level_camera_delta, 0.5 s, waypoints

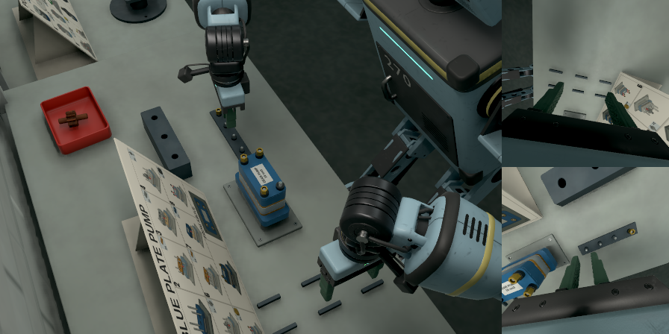R -58 863 808, 0 100 0, -27 0 96, 22. L 152 794 378, 0 100 0, -89 0 -45, 78. Base. Camera 992, -1 79 61, 100 1 0

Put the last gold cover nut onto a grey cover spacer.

R469558608500390500500 L500500500 B500500500
